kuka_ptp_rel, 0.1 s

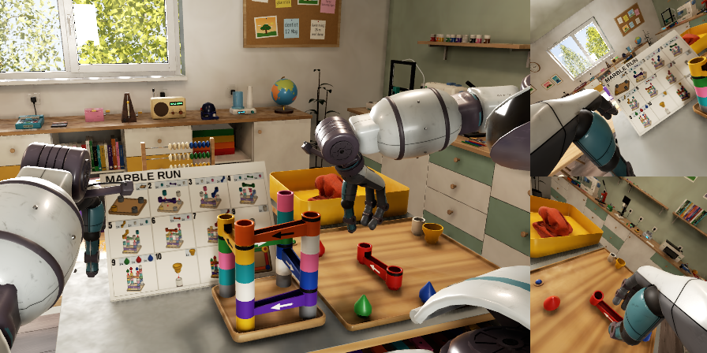R joints 153 31 -112 102 92 -109 149, 740 -163 154, 1 1 -100, 8 -100 -1, 34, tips 21 30 153, 34 85 154, 9 85 155. L joints 116 74 -62 101 81 -59 12, 807 445 205, 20 -6 -98, -94 26 -21, 119, tips 22 14 152, 30 -130 154, 6 -130 154. Torso joints 272. Camera -97 578 604, 83 -47 -29, -49 -87 1

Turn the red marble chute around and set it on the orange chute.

R: PTP_REL {A1 -0.89, A2 0.85, A3 -0.59, A4 -0.15, A5 0.50, A6 -0.10, A7 2.69}
R: GRIP(34.1)
L: PTP_REL {A1 -0.03, A2 0.04, A3 0.00, A4 -0.01, A5 0.05, A6 0.05, A7 -0.04}
